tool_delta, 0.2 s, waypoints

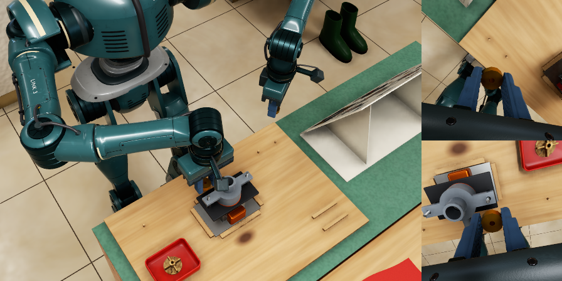R -8 920 543, -1 100 1, -83 0 -56, 26. L 165 937 777, 0 100 -1, -40 -1 -92, 27. Base. Camera 1103, 0 81 58, 100 0 0

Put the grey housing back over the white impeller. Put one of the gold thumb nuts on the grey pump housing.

R513494508500501500490 L499501500500500500490 B500500500
